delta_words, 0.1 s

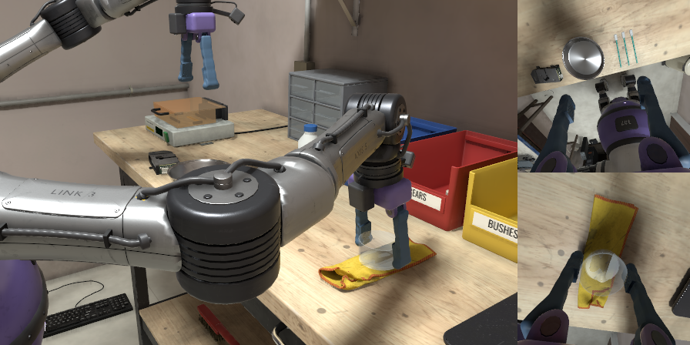R 188 354 638, 15 98 9, 52 0 -85, 65. L -119 137 907, 0 100 0, 53 0 -85, 100. Camera 391, 0 34 94, 100 1 0

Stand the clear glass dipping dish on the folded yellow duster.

R down 10 tipaway 0 close 7 L right 0
